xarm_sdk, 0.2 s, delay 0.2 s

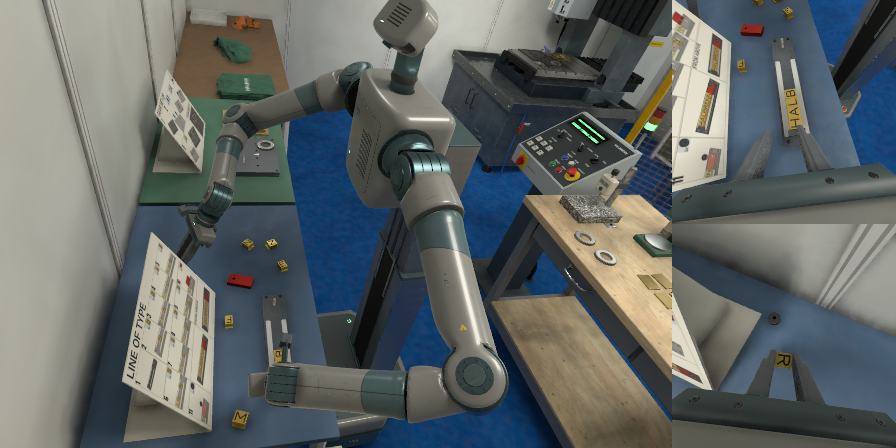R 625 -52 904, 48 12 -87, 23 -97 0, 29. L 393 410 940, -3 -50 -87, -100 5 0, 46. Camera 512 930 1910, -27 -72 -64, -96 24 14
right.set_servo_cartesian([624.8, -52.0, 903.9, -180.0, -29.8, 13.5])
right.set_gripper_position(195)
left.set_servo_cartesian([393.4, 410.0, 940.0, 179.8, -30.1, -92.9])
left.set_gripper_position(308)

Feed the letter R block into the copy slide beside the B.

right.set_servo_cartesian([558.4, -33.8, 922.1, -180.1, -29.7, 32.0])
right.set_gripper_position(123)
left.set_servo_cartesian([393.0, 410.0, 940.2, 179.9, -30.0, -92.9])
